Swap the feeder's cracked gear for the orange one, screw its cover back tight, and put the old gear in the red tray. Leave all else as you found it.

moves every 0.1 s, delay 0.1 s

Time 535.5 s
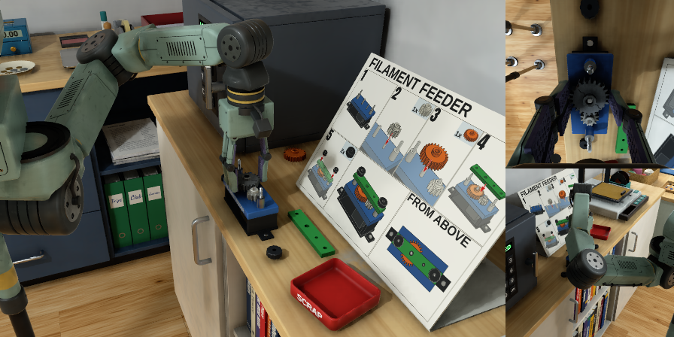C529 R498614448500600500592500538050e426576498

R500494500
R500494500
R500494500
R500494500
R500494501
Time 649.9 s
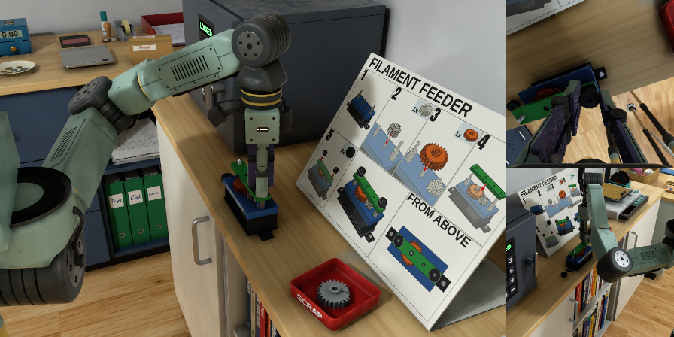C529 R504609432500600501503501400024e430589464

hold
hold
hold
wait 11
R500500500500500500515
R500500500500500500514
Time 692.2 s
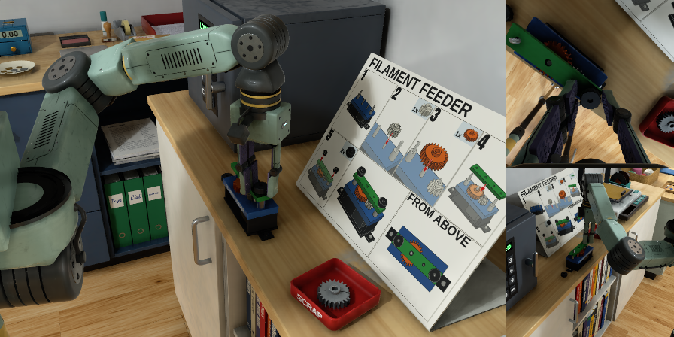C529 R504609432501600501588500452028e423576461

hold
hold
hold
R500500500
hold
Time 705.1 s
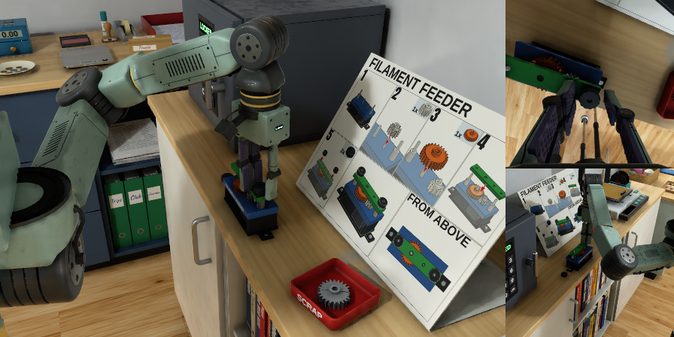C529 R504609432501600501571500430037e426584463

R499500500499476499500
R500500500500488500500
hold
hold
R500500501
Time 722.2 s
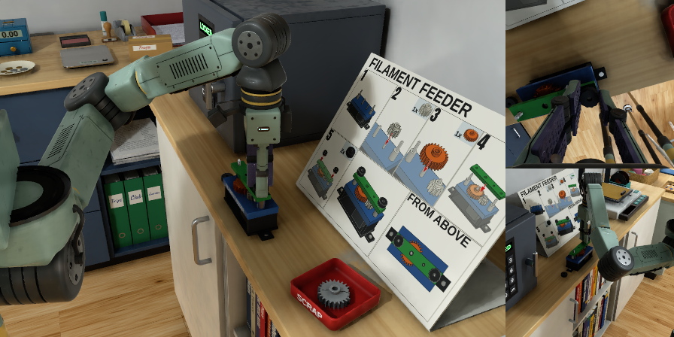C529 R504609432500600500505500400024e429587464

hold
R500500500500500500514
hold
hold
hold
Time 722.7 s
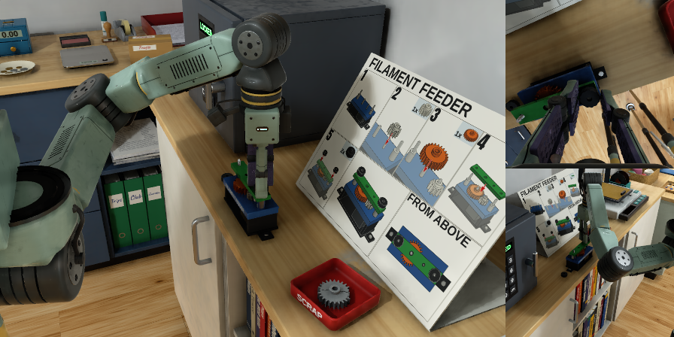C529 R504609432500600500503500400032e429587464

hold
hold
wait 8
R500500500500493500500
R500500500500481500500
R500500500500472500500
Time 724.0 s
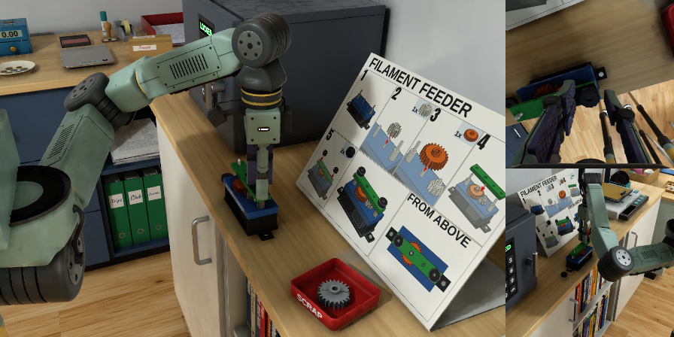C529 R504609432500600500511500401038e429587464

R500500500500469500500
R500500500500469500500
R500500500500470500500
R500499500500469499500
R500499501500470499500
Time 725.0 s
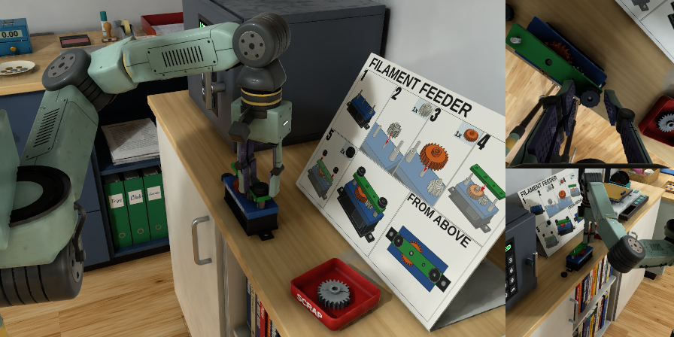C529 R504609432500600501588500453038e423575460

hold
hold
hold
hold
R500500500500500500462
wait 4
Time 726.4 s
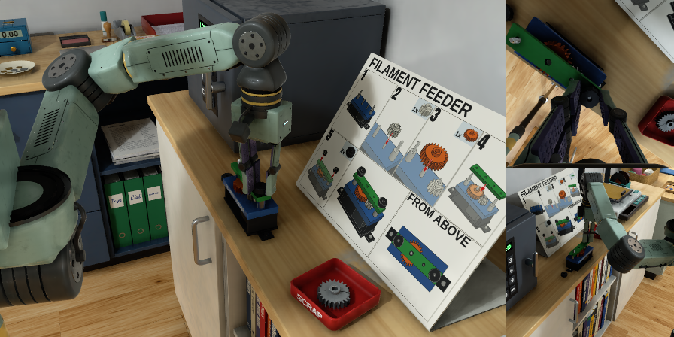C529 R504609432500600500588500452024e423575460

hold
hold
R500500500
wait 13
R500500500500507500500
R500500500500519500500
R500500500500528500500
R500500500500531500500
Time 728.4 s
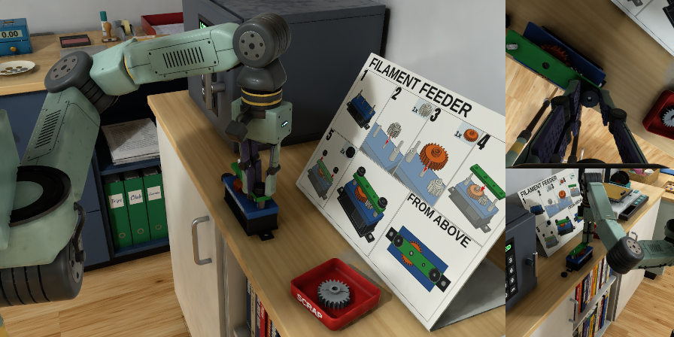C529 R504609432500600500581500441023e424577461

R500500500500531500500
R500500500500531500500
R500500500500530500500
R500500500500531500500
R500500500500531500500
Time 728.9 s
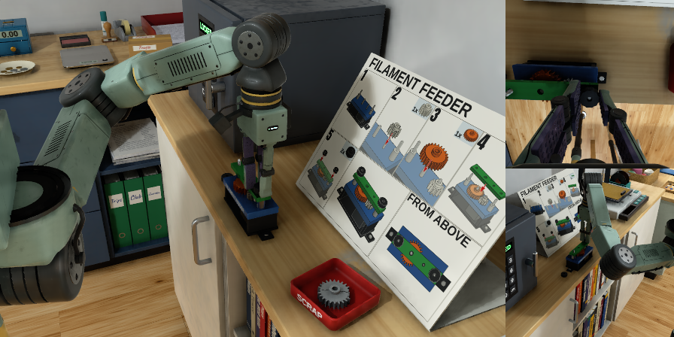C529 R504609432500600500536500407023e428585464

R500500500500524500500
R500500500500511500500
hold
hold
R500500500500500500515
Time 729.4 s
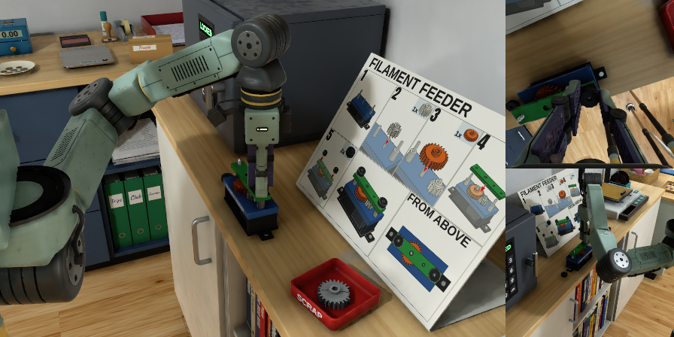C529 R504609432500600500503500400023e431589464

R500500500500500500514
hold
hold
hold
hold
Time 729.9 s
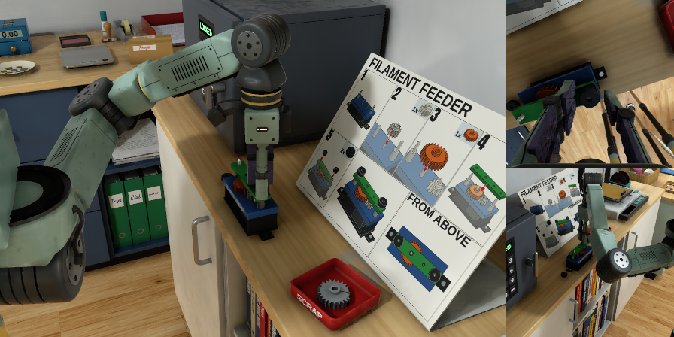C529 R504609432500600500503500400038e431589464

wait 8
R500500500500493500500
R500500500500481500500
R500500500500472500500
R500500500500469500500
R500500500500469500500
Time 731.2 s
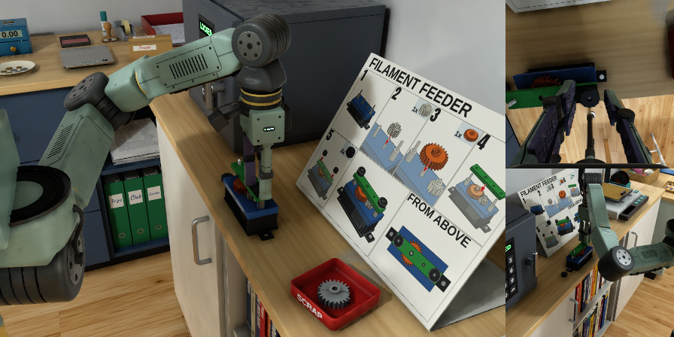C529 R504609432500600500533500406038e429587464

R500500501500470499500
R500500501500469499500
R499500500500469500500
R500500499500470500500
R500500500500477500500
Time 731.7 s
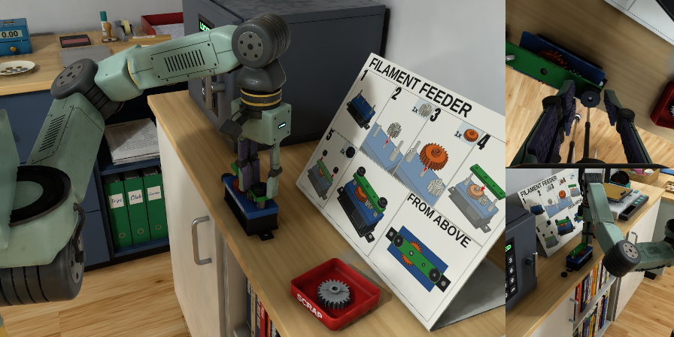C529 R504609432500600501580500440038e425580462

R500500500500489500500
hold
hold
R500499500
hold
hold
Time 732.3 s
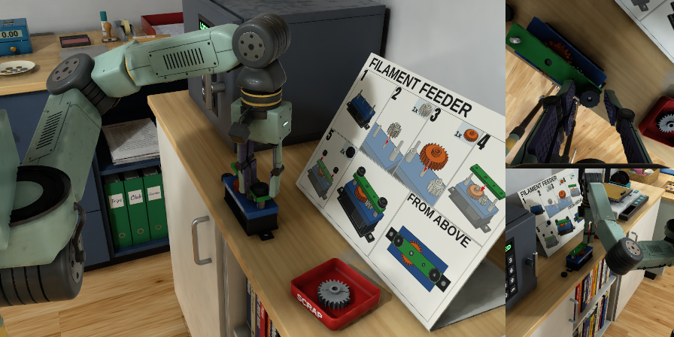C529 R504609432500600501588500453038e424577461

hold
R500500500500500500462
hold
hold
hold
hold
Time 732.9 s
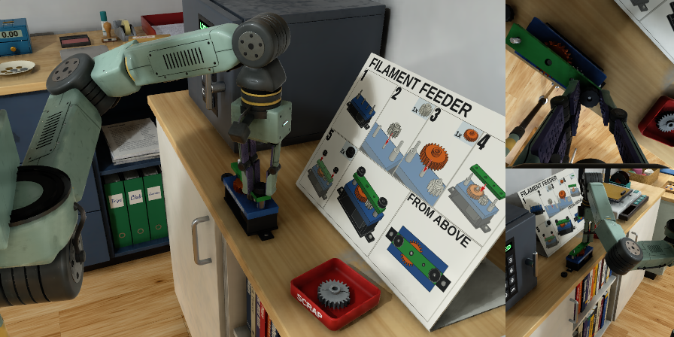C529 R504609432500600501588500452024e424577461

hold
hold
hold
hold
hold
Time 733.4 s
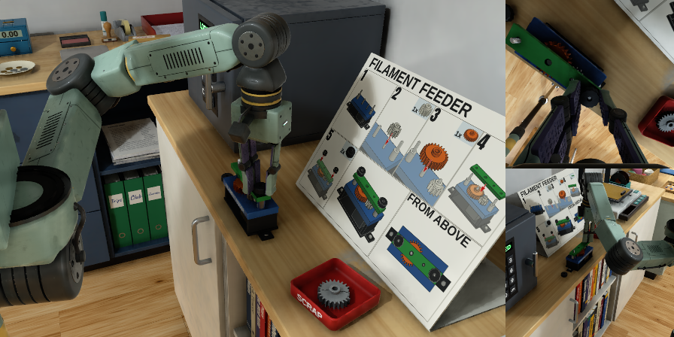C529 R504609432500600501588500452024e424577461

hold
hold
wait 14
R500500500499507500500
R500500500499519500500
R500500500500527500500
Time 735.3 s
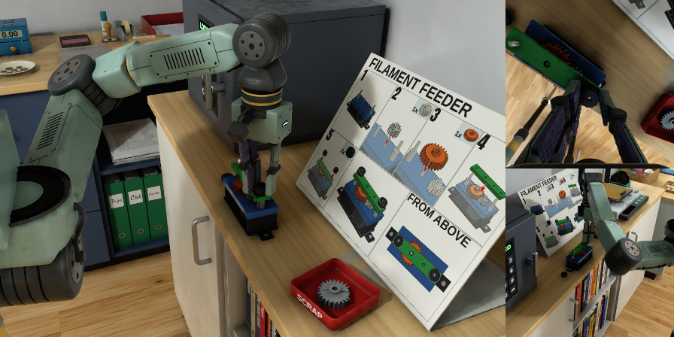C529 R504609432500600501584500445023e424577461

R500500500500530500500
R500500500500531500500
R500500500500531500500
R500500500500531500500
R500500500500531500500
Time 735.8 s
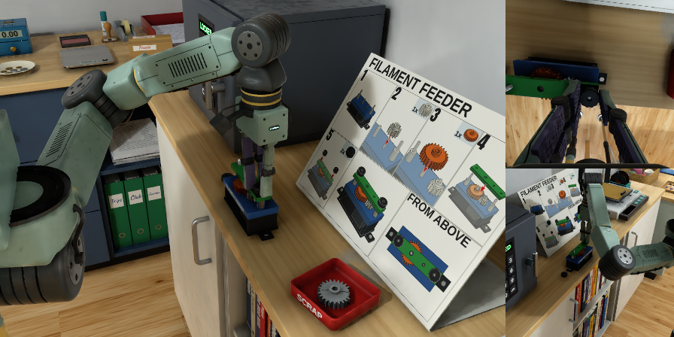C529 R504609432501600501541501409023e428585464

R500500500500531500500
R500500500500524500500
hold
R500500500500503500500
hold
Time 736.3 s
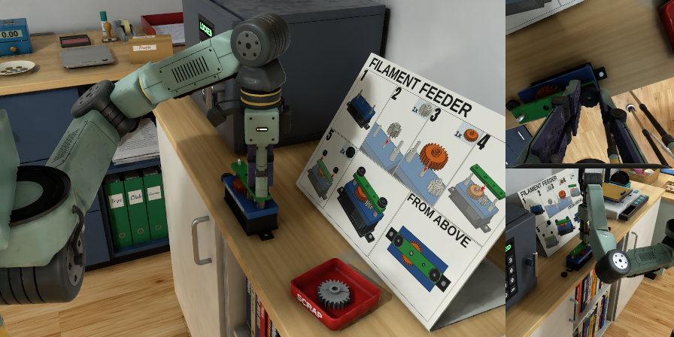C529 R504609432501600501503501400023e431591465

hold
R500500500500500500515
R500500500500500500514
hold
hold
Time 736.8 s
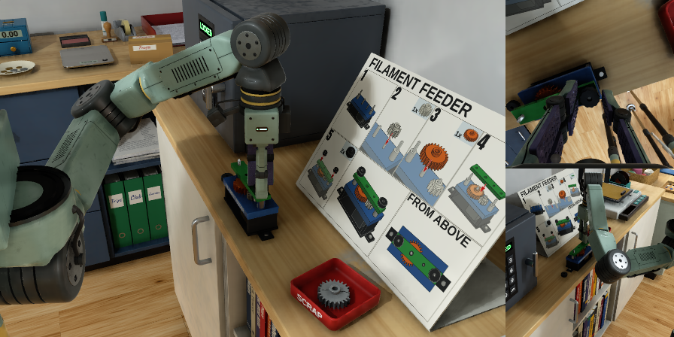C529 R504609432501600501503501400035e431590465

hold
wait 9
R500500500500493500500
R500500500500481500500
R500500500500472500500
R500500500500469500500
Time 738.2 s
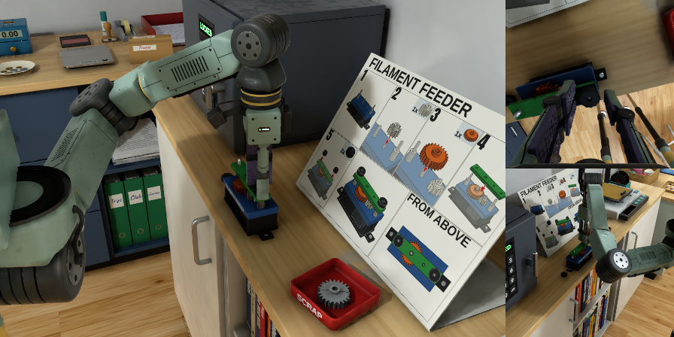C529 R504609432501600501516501401038e431589464

R500500501500469500500
R500500500500470500500
R500499500500469499500
R500499500500470499500
R499500500500469500500
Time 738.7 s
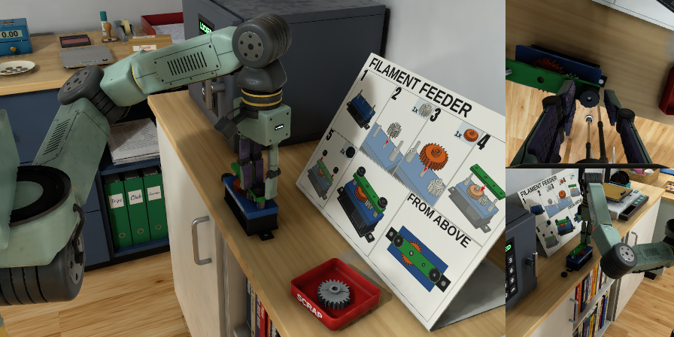C529 R504609432500600501568501426038e427582463

R500500500500476500500
R500500501500489500500
R500500501
hold
hold
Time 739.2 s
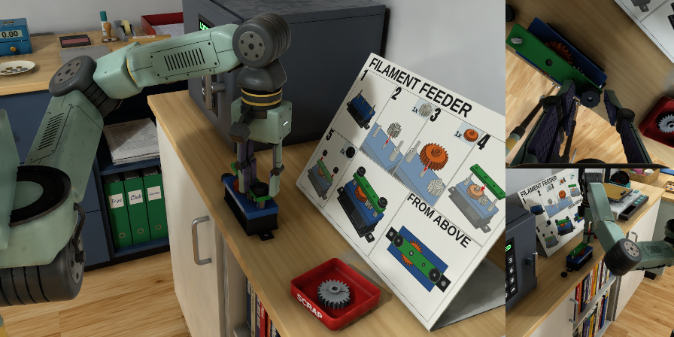C529 R504609432500600501588501453038e425578462

hold
hold
hold
R500500500500500500462
hold
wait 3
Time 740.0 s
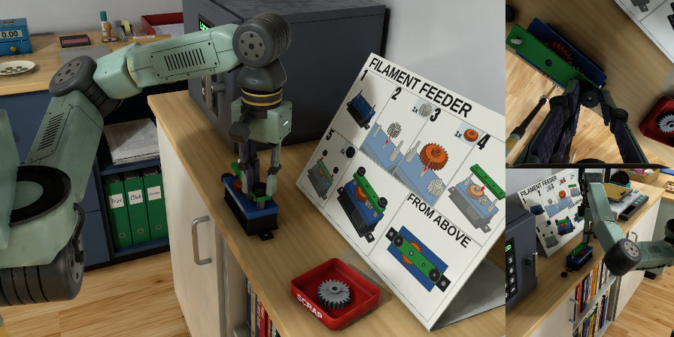C529 R504609432500600501588501452025e425578462

hold
hold
hold
hold
hold
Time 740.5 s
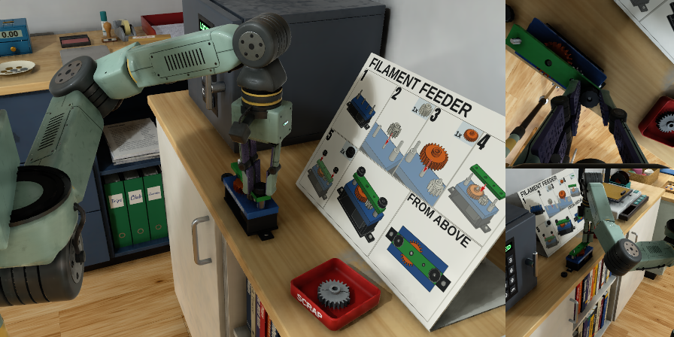C529 R504609432500600501588501452024e425578462

R500500500
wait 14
R500500500500500500500
hold
hold
R500500500500507500500
R500500500500519500500
R500500500500528500500
R500500500500531500500
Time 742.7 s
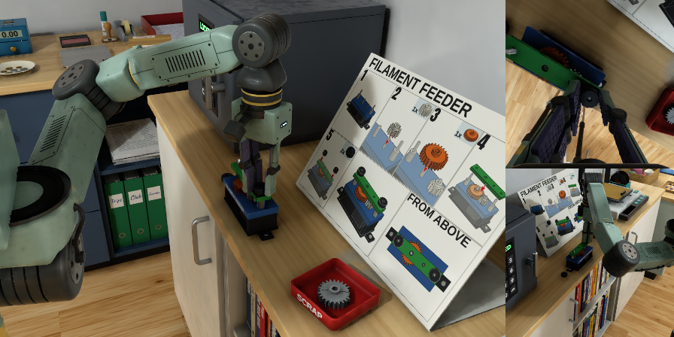C529 R504609432500600501577500437024e426580462

R500500500500531500500
R500500500500531500500
R500500500500531500500
R500500500500531500500
R500500500500531500500
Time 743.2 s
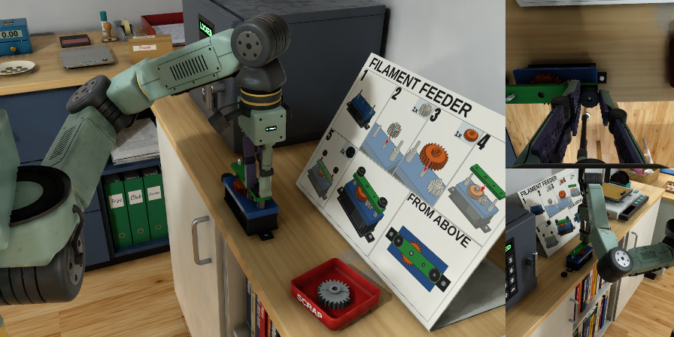C529 R504609432501600501530500404024e430588464

R500500500500523500500
R500500500500511500500
hold
hold
R500500500500500500514
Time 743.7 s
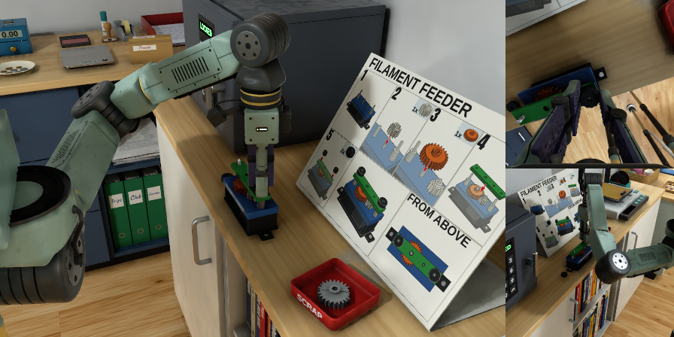C529 R504609432501600501502500400024e431591465

hold
hold
hold
hold
hold
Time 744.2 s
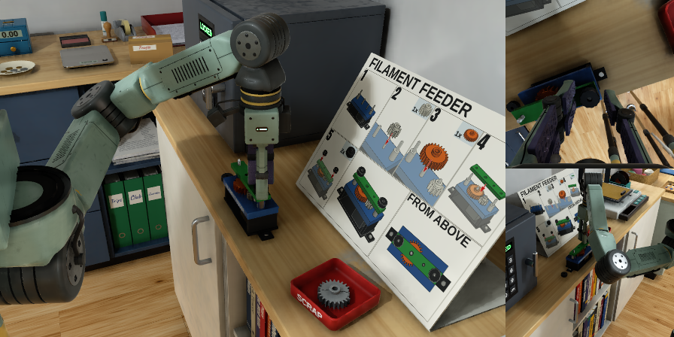C529 R504609432501600500502500400038e431591465

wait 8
R500500500500493500500
R500500500500481500500
R500500500500472500500
R500500500500469500500
R499500500500469500500
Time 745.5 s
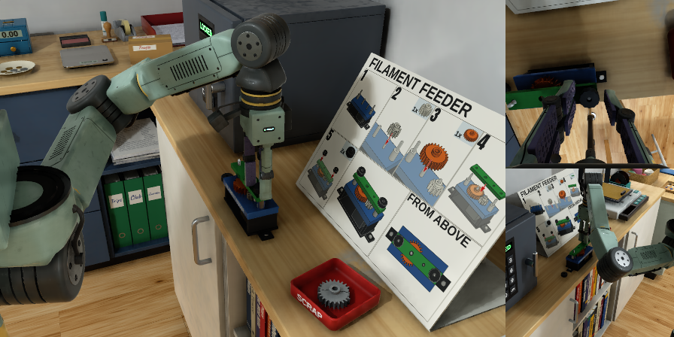C529 R504609432501600501532501405038e430588464

R499500500500469500500
R500499500500470499500
R500499501500469499500
R500500501500469500500
R500500500500476500500
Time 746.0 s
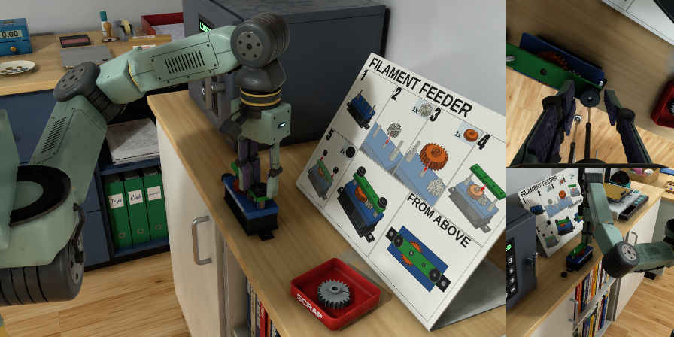C529 R504609432501600502579500439038e426581463

R500500500500489500500
R500500500
hold
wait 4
R500500500500500500462
hold
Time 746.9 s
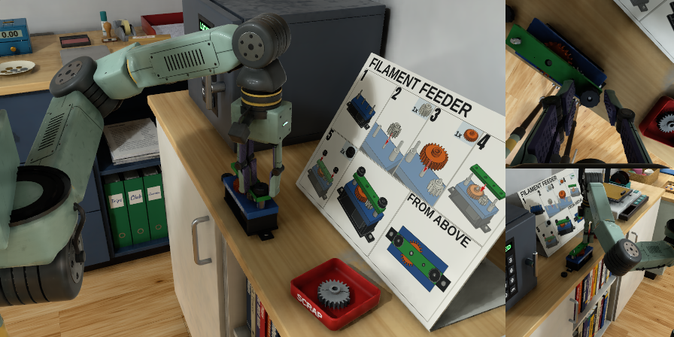C529 R504609432500600502588501452038e425578462

hold
hold
hold
hold
hold
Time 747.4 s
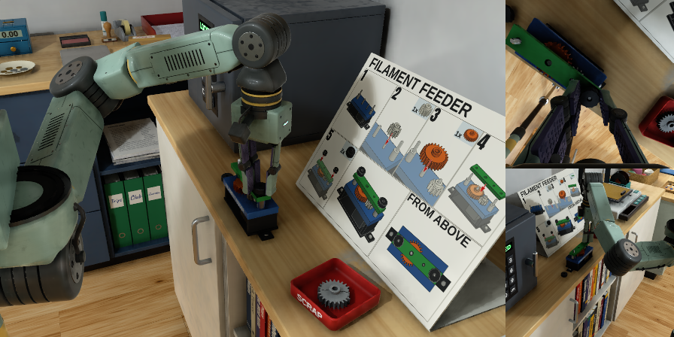C529 R504609432500600502588501452024e425578462

hold
hold
hold
hold
hold
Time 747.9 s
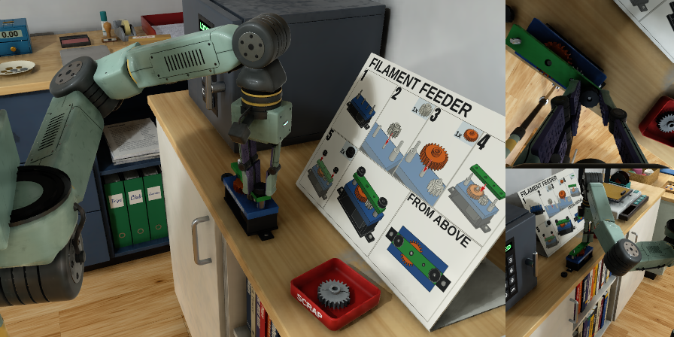C529 R504609432500600502588501452024e425578462

hold
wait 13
R500500500500507500500
R499500500500519500500
R500500500500528500500
R500500500499530500500
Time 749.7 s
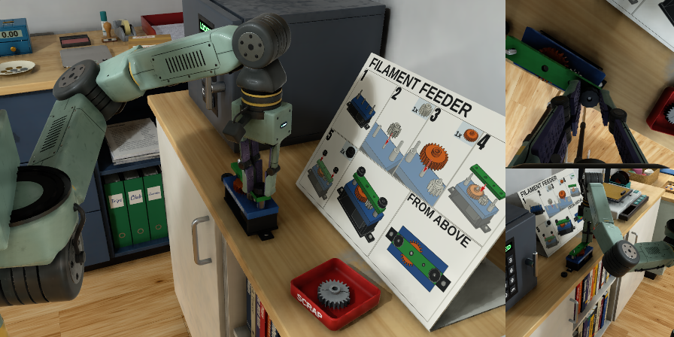C529 R504609432500600502578501437023e426580462

R500500500499531500500
R500500500500531500500
R500500500500531500500
R500500500500532500500
R500500500500531500500
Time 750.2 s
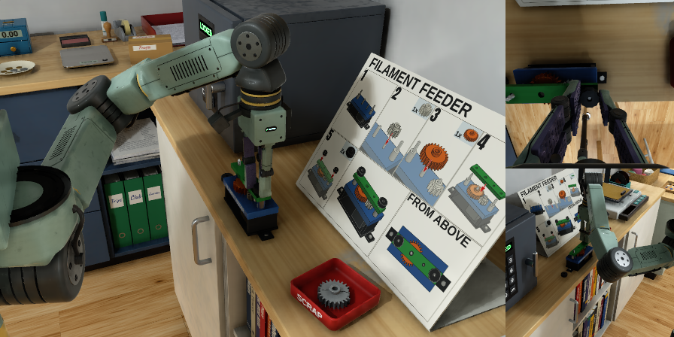C529 R504609432501600501530501405023e430588464

R500500500500524500500
R500500500500512500500
hold
hold
R500500500500500500515
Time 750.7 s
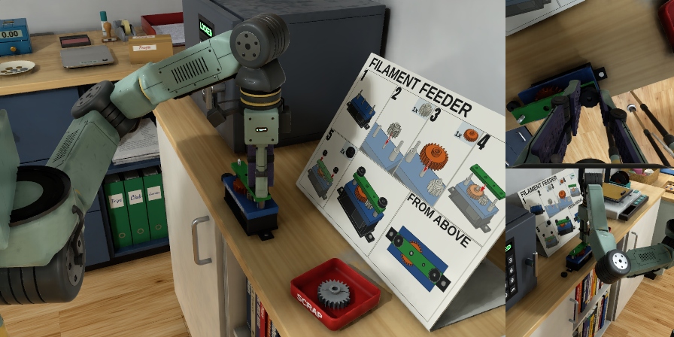C529 R504609432501600501502501400023e431591465

R500500500500500500514
hold
hold
hold
hold
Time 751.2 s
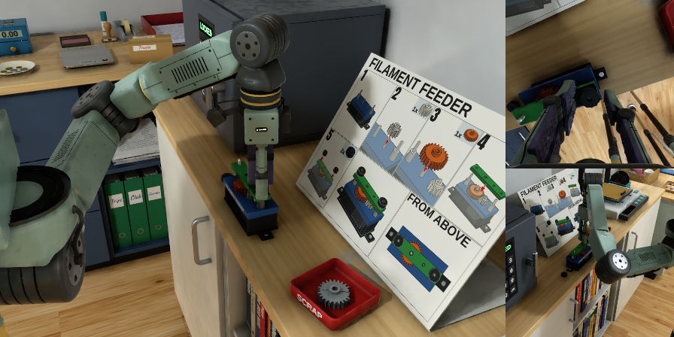C529 R504609432501600501502501400038e431591465

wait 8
R500500500500493500500
R500500500500481500500
R500500500500472500500
R500500500500469500500
R500500501500469500500
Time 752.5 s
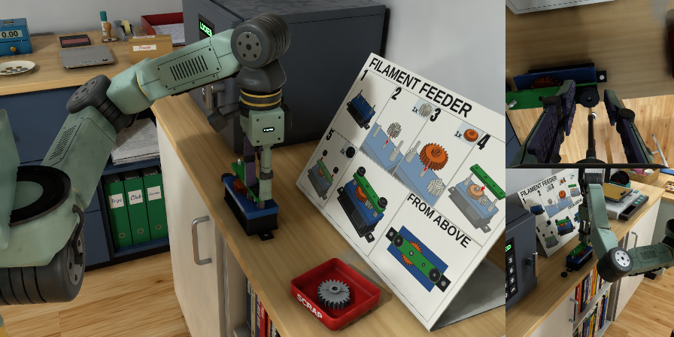C529 R504609432501600501532501405038e430588464

R500500501500469500500
R500499500500469499500
R500499500500469499500
R499500500500470500500
R500500500500477500500
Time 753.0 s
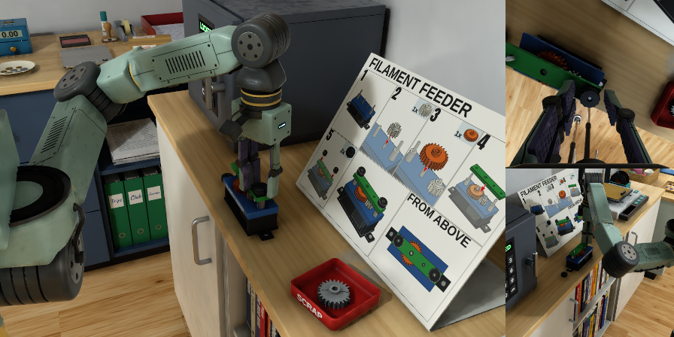C529 R504609432500600502579501439038e426581463

R500500500500488500500
hold
hold
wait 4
R500500500500500500462
hold
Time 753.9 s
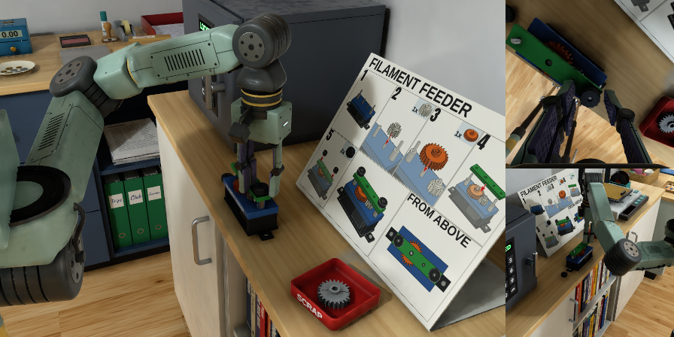C529 R504609432500600502588501452038e425578462

hold
hold
hold
hold
hold
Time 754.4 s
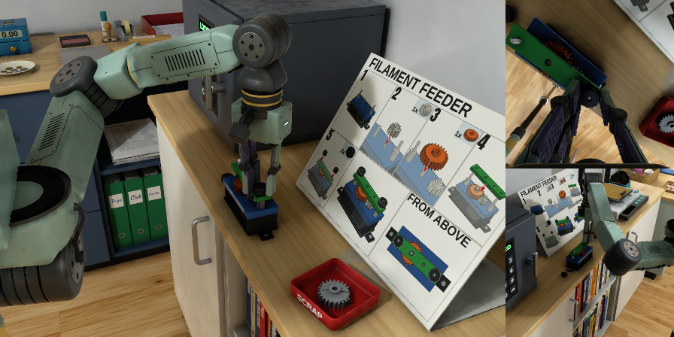C529 R504609432500600502588501452024e425578462

hold
hold
hold
R500500500
hold
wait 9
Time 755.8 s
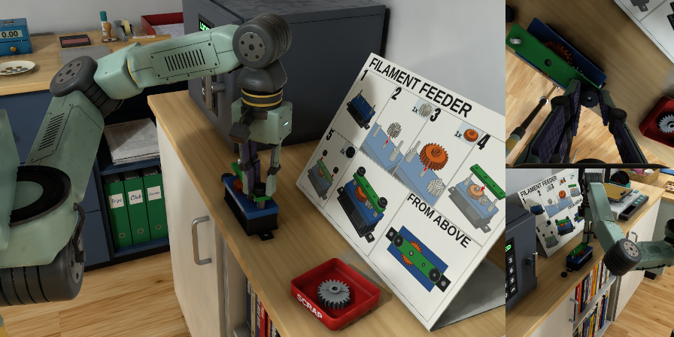C529 R504609432500600502588501452023e425578462

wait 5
R500500500500507500500
R500500500500520500500
R500500500500528500500
R500500500500531500500
R500500500500532500500
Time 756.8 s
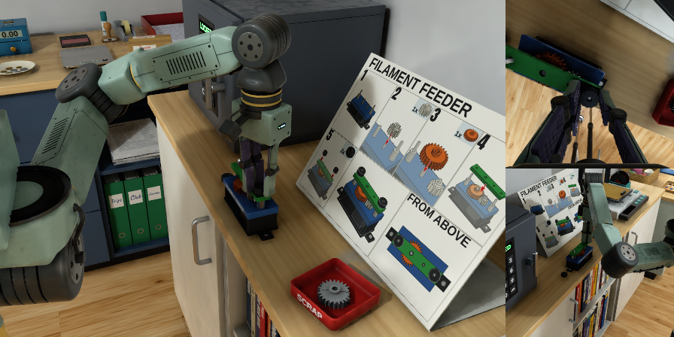C529 R504609432501600502570501428023e427582463

R500500500500532500500
R500500500500532500500
R500500500500532500500
R500500500500532500500
R500500500500525500500
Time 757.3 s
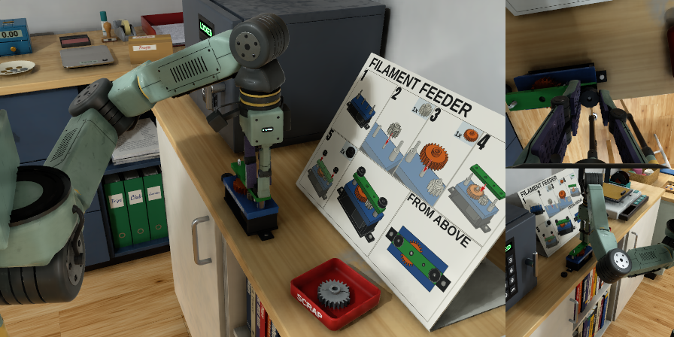C529 R504609432501600501519501402024e431590464

R500500500500494500500
R500500500500485500500
hold
hold
hold
R500500500500500500515
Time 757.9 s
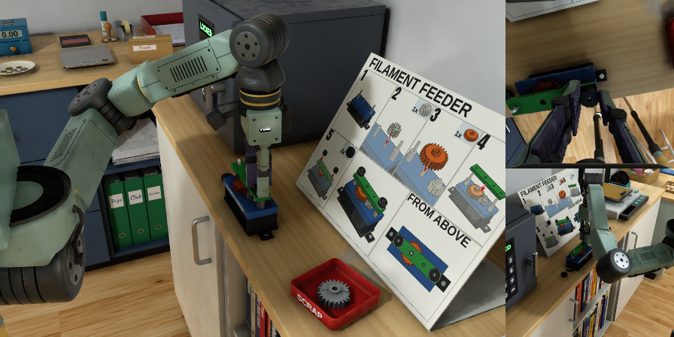C529 R504609432501600501518501402023e430589464

R500500500500500500514
hold
hold
hold
hold
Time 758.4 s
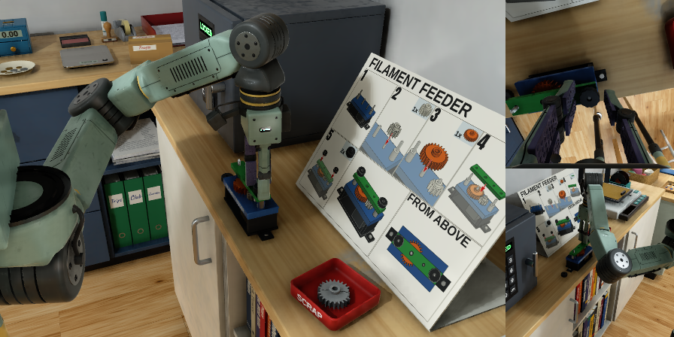C529 R504609432501600501518501402038e430589464

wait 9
R500500500500499500500
hold
R500500500500498500500
hold
hold
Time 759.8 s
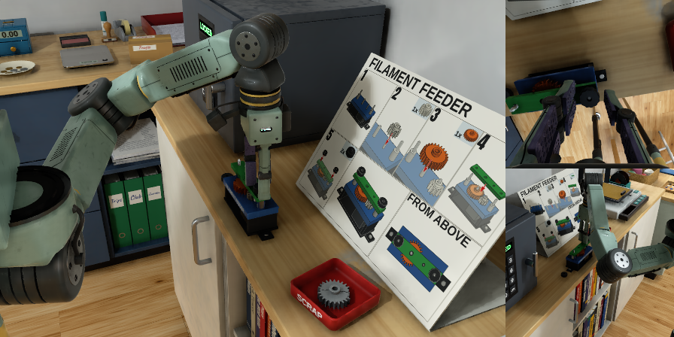C529 R504609432501600501520501402038e430589464

hold
R500500501
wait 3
R500500500500500500462
hold
hold
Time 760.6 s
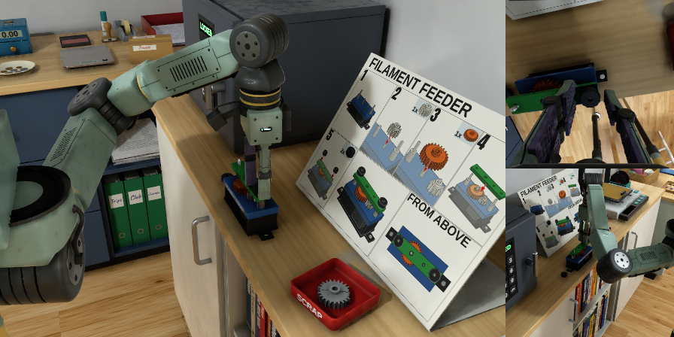C529 R504609432501600501520501402037e430589464

hold
hold
hold
hold
hold
